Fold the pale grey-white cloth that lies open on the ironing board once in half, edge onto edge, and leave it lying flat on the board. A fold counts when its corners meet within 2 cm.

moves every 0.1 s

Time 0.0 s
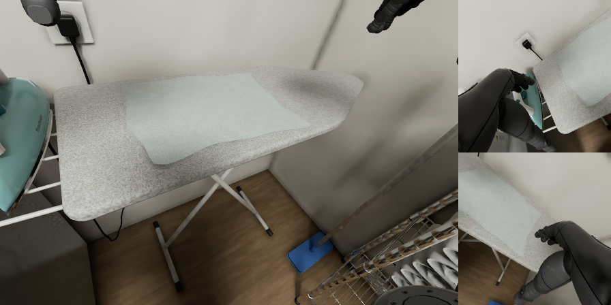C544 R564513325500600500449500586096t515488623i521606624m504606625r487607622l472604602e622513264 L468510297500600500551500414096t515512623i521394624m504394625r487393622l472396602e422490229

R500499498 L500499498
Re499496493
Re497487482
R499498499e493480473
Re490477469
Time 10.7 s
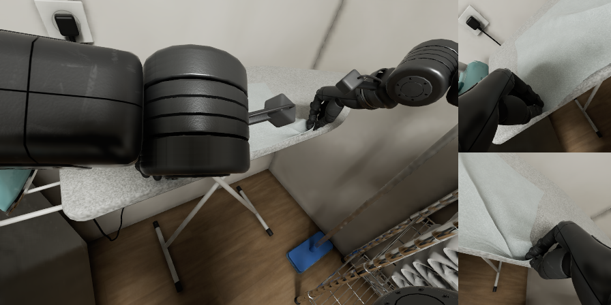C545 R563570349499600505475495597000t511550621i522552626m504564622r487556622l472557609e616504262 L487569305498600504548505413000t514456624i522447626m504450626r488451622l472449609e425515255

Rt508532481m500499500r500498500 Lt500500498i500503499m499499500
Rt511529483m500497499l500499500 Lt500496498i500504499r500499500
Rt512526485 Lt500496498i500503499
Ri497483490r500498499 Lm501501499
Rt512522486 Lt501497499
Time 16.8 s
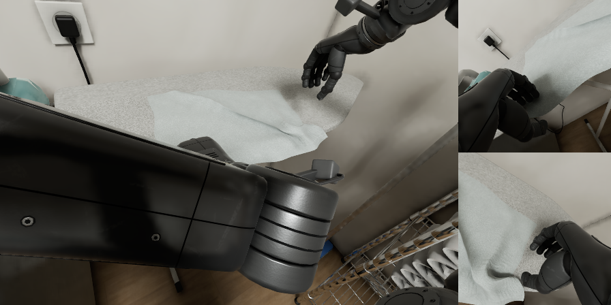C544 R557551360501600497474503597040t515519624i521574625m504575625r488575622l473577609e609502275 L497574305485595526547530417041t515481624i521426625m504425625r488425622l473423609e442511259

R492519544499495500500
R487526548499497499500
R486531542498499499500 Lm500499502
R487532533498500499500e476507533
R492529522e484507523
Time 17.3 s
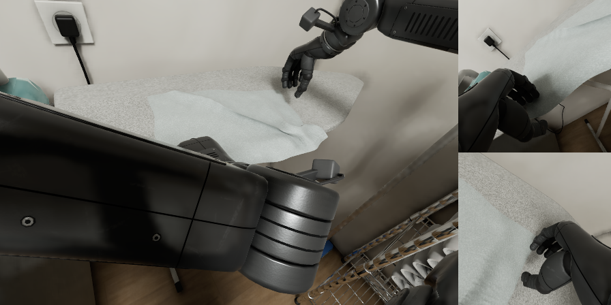C544 R552563380502600493470507595040t515519624i521574625m504575625r488575622l473577609e600506294 L497574305485595526547530417040t515481624i521426625m504426625r488425622l473423609e443510258

R495524512e491506514
R498516505e497505508
R499511501 Lm500498501
R498505503
R496502507
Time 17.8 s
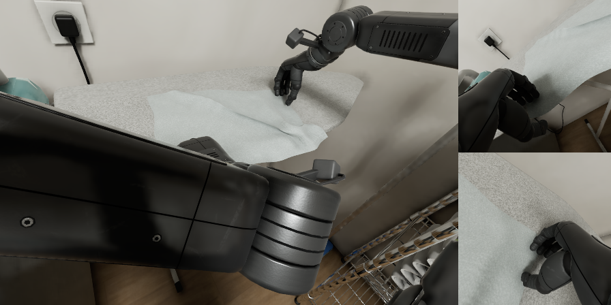C544 R551571384502600493470507595039t515519624i521573625m504574625r488575622l473577609e597508298 L497574305485595526547530417041t515481624i521426625m504426626r488425622l473423609e442511258

R495501511 Lm499498501
R494501514i500503501m500501501
R493501517
R492501518i500505501
R492501518m500503501 L499502500
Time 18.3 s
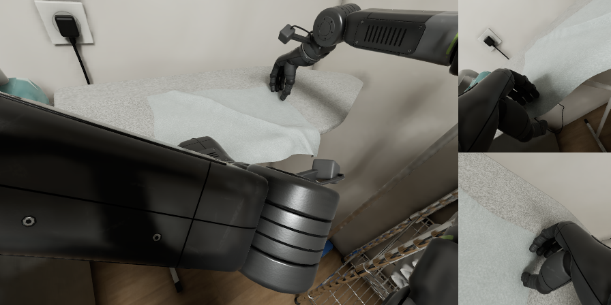C544 R548571392502600494470507595037t515519624i521571625m504572625r488575622l473577609e592509304 L498574305485595526547530417041t515481624i521426625m504425625r488425622l473423609e442511259

R492501518i501507501 Lm500499501
R493501518 L497502504
R493501517i501507501m499504501 L495502508
R494501515i500507501 L494502511e493511505
R494501514i500507501 L494502512m500495502e493513506
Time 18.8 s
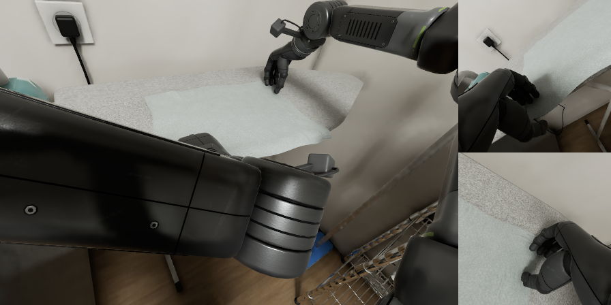C544 R545571400502600494470507595039t515519624i521573625m504574625r488575622l473577609e585512310 L496574307485595526547530417039t515481624i521426625m504430624r488425622l473423609e441512259

R496497510m500503501 L495502508m501493502e493513506
R498491504i501507500 L497502505m501490503e496507503
R500479496500501500500 Lm500491503
R503467488500503500500i500499499m500499499 Lm500491503
R507462475501505500500i499496500m500498499
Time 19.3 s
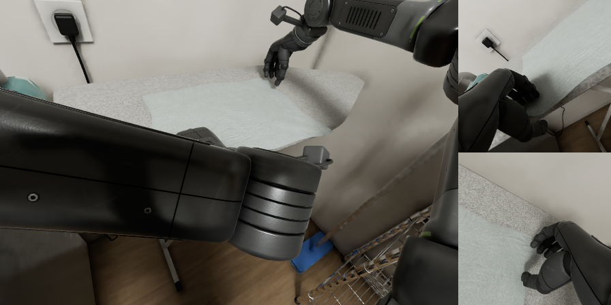C545 R544565401502600493472507596043t515519624i522579625m504577626r488575622l473577609e583510309 L496573309485595526547530417040t515481624i521426625m504426625r488425622l473423609e440514259

R512467462502507500500i499495500e523475468
R517476452502507500500e531477460
R520484448500506500500e534483458
R523493446500505500500e538491457 L498502500m499495502
R524497446501504500500e539497455 Lm499496502
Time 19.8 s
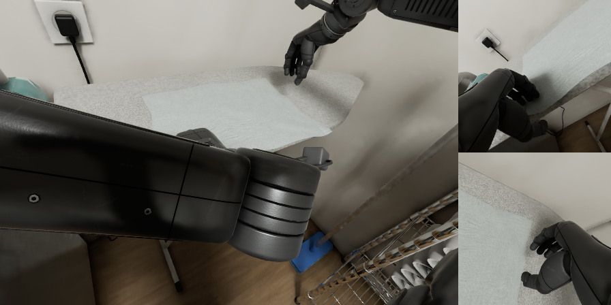C544 R552554380501600496482504598040t515519624i521574625m504575625r488575622l473577609e598501291 L496574309485595526547530417042t515481624i521426625m504424626r488425622l473423609e440514260

R526501448e537503455
R525501453e533507459
R523503462e527509467 Lm500497501
R519502471e520509474 Lm500498501
R512502482e512506484
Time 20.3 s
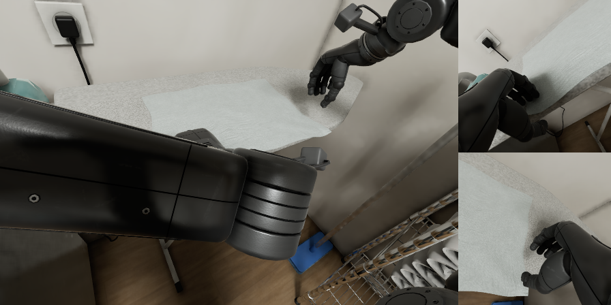C544 R564556360500600497484503599040t515519624i521574625m504575625r488575622l473577609e612503272 L495574309485595526547530417042t515481624i521426625m504424626r488425622l473423609e439515260

R505500492e505503493 Lm499499501
hold
hold
R499499499500500500500 Lm500499501
R501501497502500500500
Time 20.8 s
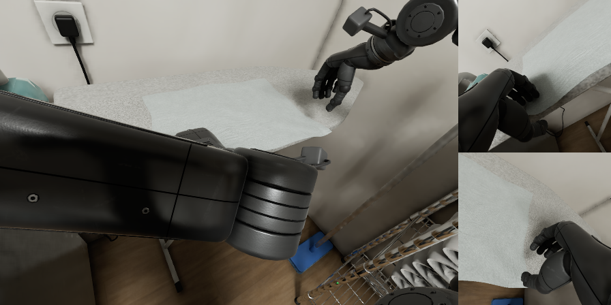C544 R565556358500600496484504599040t515519624i521574625m504575625r488575622l473577609e613504270 L495574309485595526547530417041t515481624i521426625m504424626r488425622l473423609e439514260

R508510491507498501500 L499503499499500499500m500500501
R514519485512497502500 L499504499
R515527482515497503500
R513529483515499503500
R509527486513500502500 L499504499498500499500m499501501
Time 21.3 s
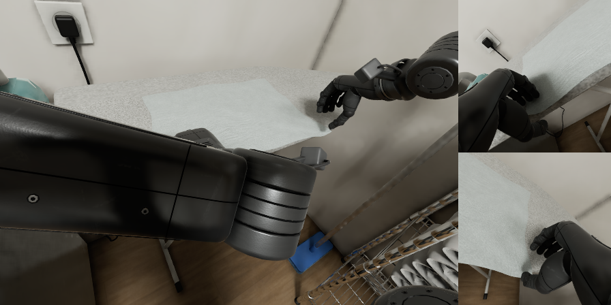C544 R570566353497599515481485597040t515519624i521574625m504575625r488575622l473577609e620509258 L495574310485595526547530417042t515481624i521426625m504424626r488425622l473423609e439515260

R505523491510500502500
R502518495508500502500
R500513497506500501500 L499504498m500502500
R499507497504500500500 L500504496
R499502497502500500500 L502504493m500503500
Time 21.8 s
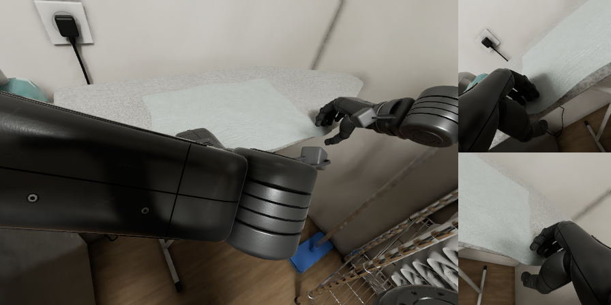C544 R572574351494596528481472594040t515519624i521574625m504575625r488575622l473577609e623514252 L496574309485595526547530417043t515481624i521425625m504423625r488425622l473423609e439515260

R499500497501500500500 L504503491m500504501
R499499497m501498500 L505503489499500499500m500507500
R499499496501500500500 L505503490500500500500i500502500m500509499
L505503492m500512498
R499499498501500500500 Lm500513498
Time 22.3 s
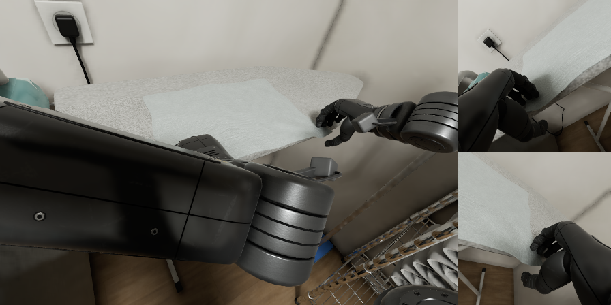C544 R572574349494595530481470593040t515519624i521574625m504575625r488575622l473577609e624515251 L498574306484595527547531417044t515481624i521425625m503419627r488425622l473423609e441514260

R500499499501500500500m500498500 L502503496499500499500m501514498
Lm501514497
Rm500498500 Lm501514497
Lm501515497
Lm501514497
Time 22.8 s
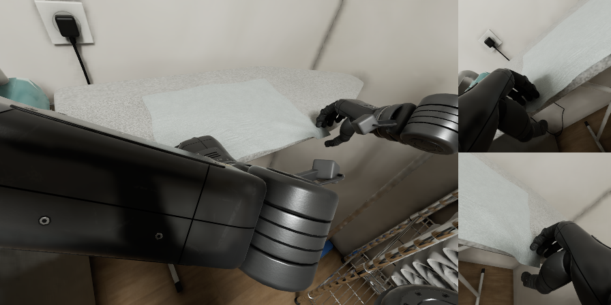C544 R572574350494595531481469593040t515519624i521574625m504574625r488575622l473577609e625515251 L498574306484595528547532417042t515481624i521426625m504423626r488425622l473423609e442514260

Lm501514496
Lm500514496
Li500499500m500513497
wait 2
R502500500
R504501501
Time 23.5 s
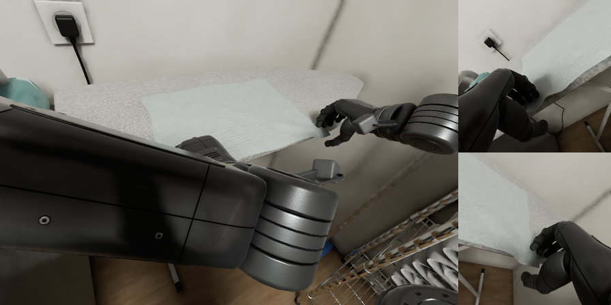C544 R572574350494595531481469593040t515519624i521574625m504574625r488575622l473577609e625515251 L498574306485595527547532417041t515481624i521426625m504426625r488425622l473423609e442514260

R505501501
R505500501m499500500
R503497501500500501500
R501495499501500501500
R496496497502500501500
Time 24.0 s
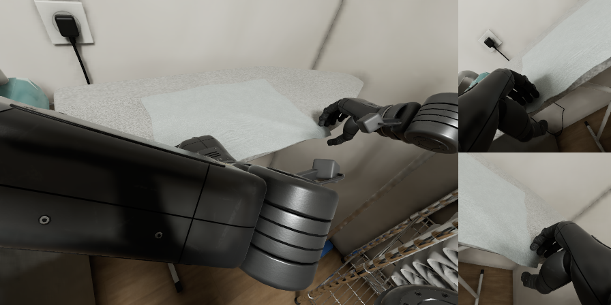C544 R574573350493595531482468593040t515519624i521574625m504574625r488575622l473577609e624515250 L498574306484595527547532417040t515481624i521426625m504427625r488425622l473423609e442514260

R492498494503500500500m500501500 Lm500510498
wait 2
Lm501510499
L500503497
Lm501509499
R500500498503500501500 L501504497500500500500
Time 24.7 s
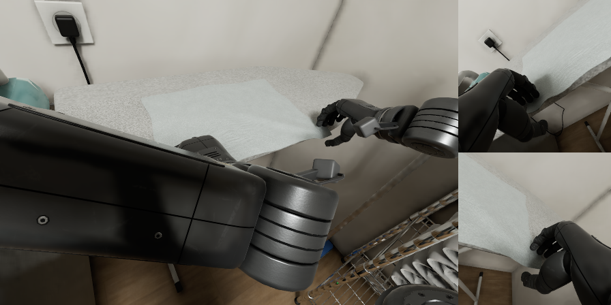C544 R572573349493594533482466592040t515519624i521574625m504574625r488575622l473577609e626517249 L498574306484595527547532417040t515481624i521426625m504427625r488425622l473423609e442514260

R500502497510500502500 L502504496502500501500
R500504497515500503500 L503504495503501502500
R500504498516500504500 L503504495504501503500
R499503498513500503500 L502504496504501502500m500509498
hold
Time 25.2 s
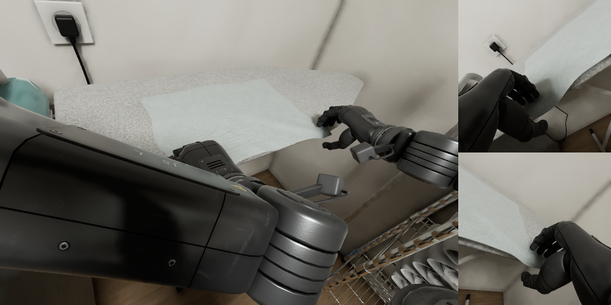C544 R572575349489585552484447583040t515519624i521574625m504574625r488575622l473577609e632534245 L498574305481592534545539420040t515481624i521425625m504427626r488425622l473423609e445513261

Lm500508498
Lm500507498
hold
hold
Lm500506498e500508504
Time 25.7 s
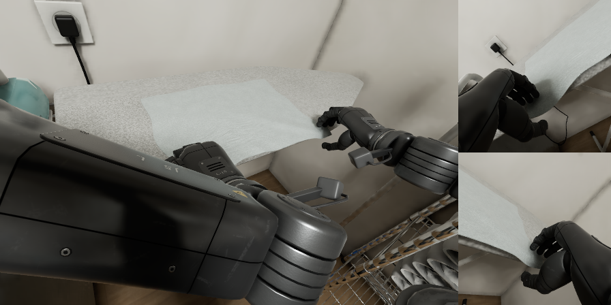C544 R572575349489584553484446582040t515519624i521574625m504574625r488575622l473577609e632536244 L498574305481592535545540420040t515481624i521425625m504427625r488425622l473423609e445513261

Le497517508
Ri500499500r500499500 Lr500501500l500501500e495522510
R499498500501500500500t500504500i500495500m500495500r500495500l500496500 L499502499500500500500t500496500i500505500m500501500r500506500l500506500
R499498501502500500500r500495500 L499501500502500501500m500499501e501508504
R499498502t500504500i500495500m500495500r500495500l500496500 L498501501504500502500t500496500i500505500r500506499l500505500e503503502
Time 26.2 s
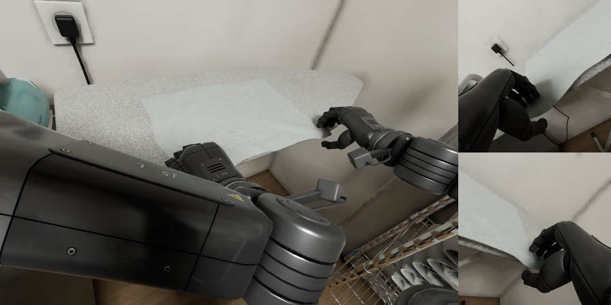C544 R572575350489583554484444582032t515523624i521570625m504570625r488570622l473573609e632536245 L498575305480591536544542421035t515478624i521428626m504428624r488431622l472429609e443519263

R498498502502500501500t500504500i500495500m500495500r500495500l500495500 L498501502504500502500t500497501i500506500r500506499l500505500
R498497502i500495500m500495500r500495500 L498500502503500502500t500497501i500506500r500506500l500505500
R498497502500499500500t500504500i500495500m500495500r500495500l500495500 L498500502t500496500i500506500l500505500
R500496503497500499500t500504500i500495500m500495500r500495500l500495500 L497499502500500500500t500494500i500506500r500504500l500505500
R499496503495500498500t500504500i500495500m500495500r500495500l500495500 L497498503498500499500t500494500i500507500r500505500l500505500
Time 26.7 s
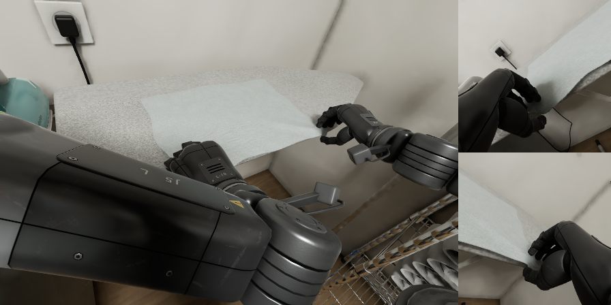C544 R571574351489584553484445582020t515528624i521562626m504563625r488563622l472566609e632536246 L497574307478589540543546422027t515472625i521435626m504426625r488438622l472436609e444519263

R499495503492500498500t500504500i500494500m500495500r500495500l500495500 L497498503496500498500t500495500i500507500r500505500l500505500
R499495503489500498500t500504500i500494500m500495500r500494500l500495500 L497498503494500497500t500495500i500507500r500505500l500505500
R499494504487500497500t500504500i500494500m500495500r500494500l500495500 L497497503492500495500t500495500i500508499r500505500l500505500
R499494505485500496500t500505500i500494500m500495500r500494500l500494500e492476509 L496497504489500493500t500495500i500509499r500505500l500505500e488500497
R498494506482500496500t500506500i500493499m500495500r500494500l500494500e476452518 L496496504486500492500t500495500i500509499r500505500l500505500e488494494
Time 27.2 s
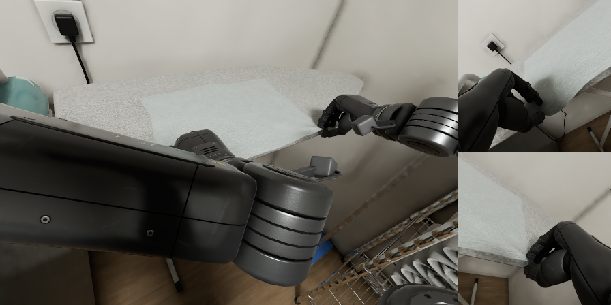C545 R572571352493593535481464591008t515532625i521555626m504555625r488554622l472558609e628521251 L497572308484594529546533418016t515465625i521443626m504426625r488446622l472444609e440519262

R498494505481500497500t500507500i500492499m500495500r500494500l500494500e471447520 L497496504484500492500t500494500i500503499r500505500l501505500e489494494
R498492505480501496500t500507500i500493499m500494500r500494500l500494500e473452522 L497495503483500491500t500494500r500505500l501505500e490495495
R497494503481500497500t500506500m500494500l500494500e485482523 L497495503484500491500t500494499r500504500l500504500e490495495
R498495501486500498500t500507499 L498494502488500493500t500493499l500503500e494494495
R498497499493499499500t500508499 L499495500494500496500e497496497
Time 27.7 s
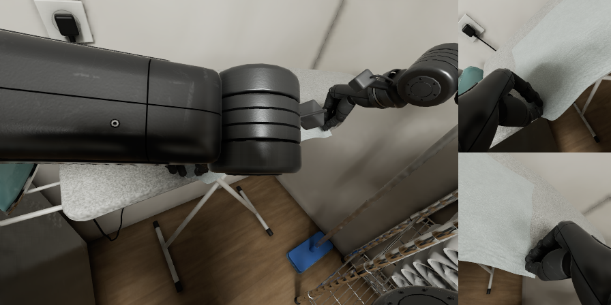C545 R571570353498600507480492598000t515539625i521548625m503547626r487547622l472549610e618506260 L496571309497600505549506413006t515457624i521445626m504426625r488452622l472451609e435516259

Rt500508499 Lt500496500e500498499
R500498498t501505499i500502500m501503499r500504500l501504500 L500498498i500501500m500501500r499496500l500498500
Rt501503498 Lt502485494i499510497m500505499r500489500l500488500
Lt504472484i498518492m500509497r500490500l500489500
Rt501507498i500499500m500500499 Lt500499500i500506499m500504500r500505500l500503500
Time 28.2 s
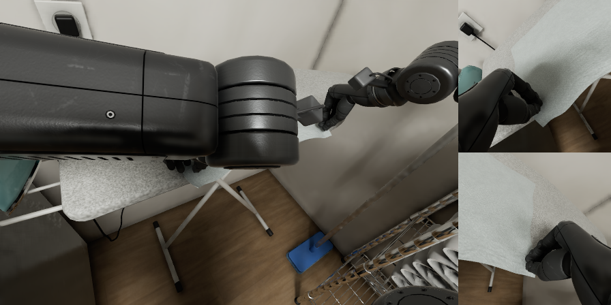C544 R571570354498600507480493598000t514539625i521549625m504550625r487551622l473553610e618507261 L496571309497600504549505413000t512449622i519444626m504433624r488443622l472441609e435516259

Rt501507498m500499500 Li501507499m500503501r500505500l500505500
Lm500502502r500506499l501506500
Li500508498m500504500r500504499l501504500
Lm500505500
Lm500505500
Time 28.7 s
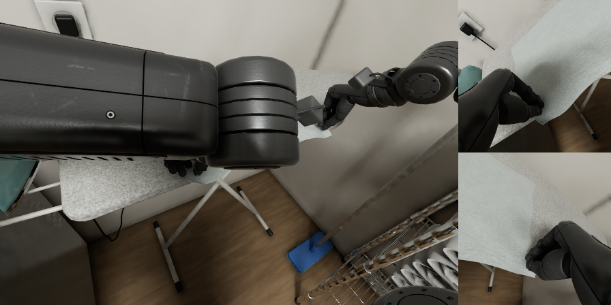C544 R571570354498600507480493598000t515541625i521551626m504550625r487551622l473553610e618507261 L496571309497600505549505413000t513456625i522448626m504438625r487453621l472451610e435516259

Lm500505500
Lm500505500
Lt502498500i499504499m500505500r500498500l500499500
Lt502501499i499501499m500505500r500496500l500496500
Lm500505500
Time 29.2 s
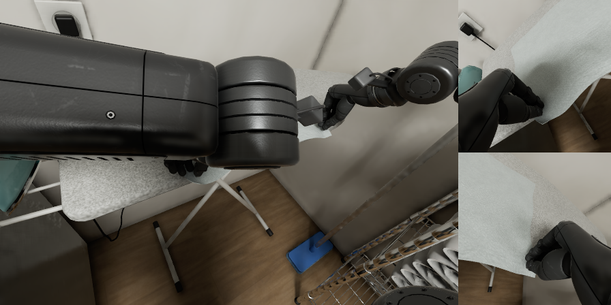C544 R571570354498600507480493598000t515541625i521551626m504550625r487551622l473553610e618507261 L496571309497600505549505413000t513458625i521449626m504445625r487451621l473449609e435516259

Lm500501500
Lt502494498i500502499m500500499
hold
hold
Lt502495498i500500499
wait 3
Rt500504499i500498499
hold
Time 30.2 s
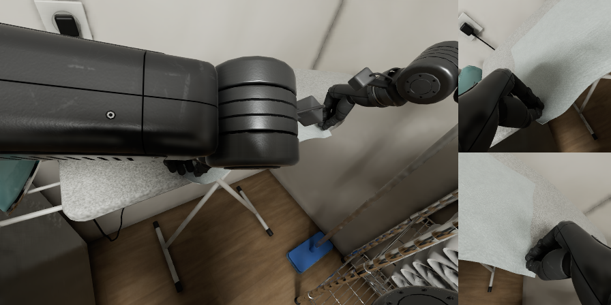C544 R571570354498600507480493598000t515541625i521551626m504550625r487551622l473553610e618507261 L496571309497600505549505413000t513458624i521451625m504446624r487449621l472447610e435516259

Li500499500
Rt501506499
Ri499497499 Lt501495498
Lt501496498i501499500
Rt501504498i499497499
Ri500497499m500500499
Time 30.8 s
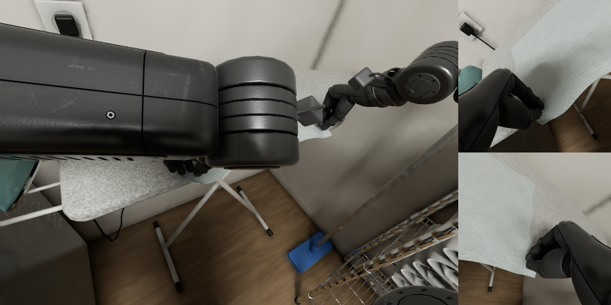C544 R571570354498600507480493598000t515542625i521552626m504550625r487551622l473553610e618507261 L496571309497600505549505413000t513458624i522451625m504446624r487449621l472447610e435516259

hold
Rt501505499
Rm500499500 Li500498500
R500497500501501500500t500497500i500504500m499507501r499508501l498507501 L500496500502502501500t501504501i501489503m500493502r500492501l499493501
R500495500503501500500t500483501i500515502m500516502r499518501l498519501 L500492500504504502500t501519502i501478503m500482502r500484501l498482501
R501493499506501501500t501477500i501525500m500524501r500528500l499525500 L501491499507505503500t501529501i502468502m500478501r500474501l500477500
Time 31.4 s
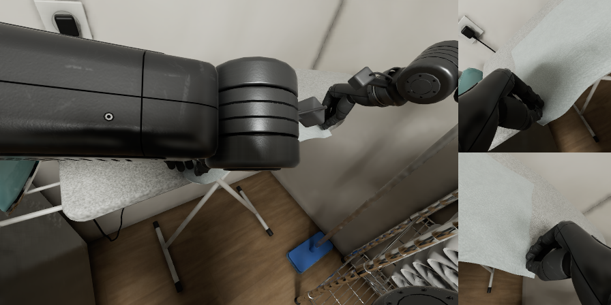C544 R571569354498600508481492598005t515537625i522556626m504557626r487559623l471561611e618506261 L496570309496600507547508412009t513464624i523442628m504439626r487442622l471440611e434515259

R502493496509500502500t500476499i499519499m500518499r501519499l501520499 L503491497509505504500i500477498m500485499r501481500l501482499
R503493493511500502500t500485499i499515498m500515499l502512499 L505493494509505505500i499487497m500489499l501489499
R504494491511500502500r500505499l501506499e507507480 L507494493509505505500t501505499i498495497r500494499l501492499
R504496490511500502500e512516480 L507496492510505504500t501501500
R505498490511500502500e514520480 L508498492511505504500t501500500i499500500m500499500
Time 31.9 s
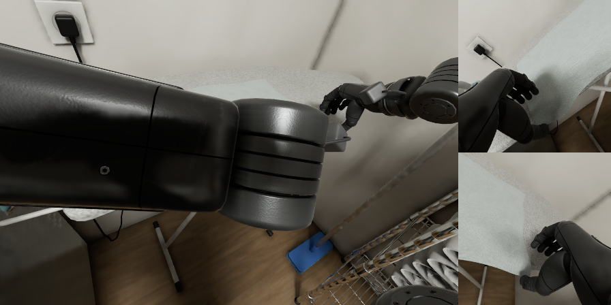C544 R573567352495597525481475595052t515513624i521580625m504580625r487580622l472583609e621508252 L499567308490597522538524411053t514488624i522419625m504420625r488420622l472418609e436511257

R504500491511500502500 L507501492511505504500
R504501492511500502500 L506502493510505504500i500501500
R502505494511500503500 L504505494510504504500
R501507495511500502500 L503507496510502504500
R501509497511500502500 L501509498510500504500
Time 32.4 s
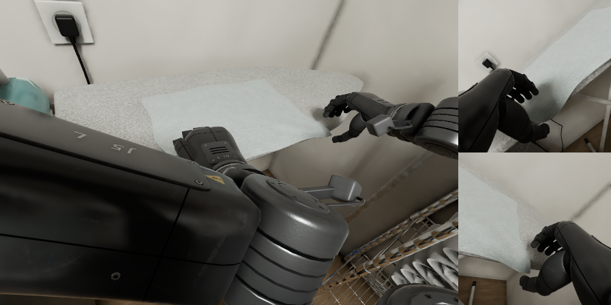C544 R574568350491590542483457589052t515513624i521580625m504580625r487581622l472583609e627521245 L501568306486591539530542414053t515487624i521420625m504419625r487419622l473417609e441510258

R500509499511500502500 L500510499510500503500e511507507
R499510501509500502500 L499510500508500502500e508513509
R498510502507500501500e506524501 L498511501507500502500e505515510
R497509503504500500500e503515504 L497510503e503514509
R496507504e503511507 L497508504503500501500e500514507
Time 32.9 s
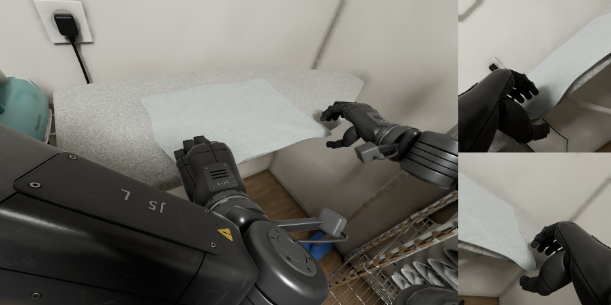C545 R574573351489583554484445582052t515513624i521580625m504580625r487581622l472583609e632535244 L501573307482584551528554420053t515487624i521420625m504419625r487419622l473417609e444514261

R496505506501500500500e503509510 L495505506e496513506
R495503508 L494503508e494513505
R495500509 L493500510e490512504
R494497509 L494498510e491511503
R495493508 L495494508499500500500e491507501
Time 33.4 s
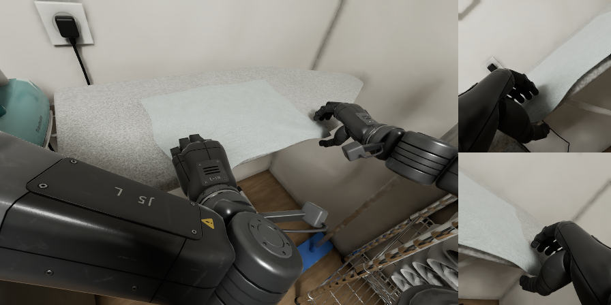C544 R572575355489583555484444581052t515513624i521580625m504580625r487581622l472583609e633538250 L498575312482584552528555421053t515487624i521420625m504419625r487419622l473417609e440521263

R496491506499500499500 L496491505498500499500e492506502
R498488504497500499500 L497488503498500499500e492502500
R498488502497500499500 L498488501497500499500
R499491500498500500500 L499492500
hold
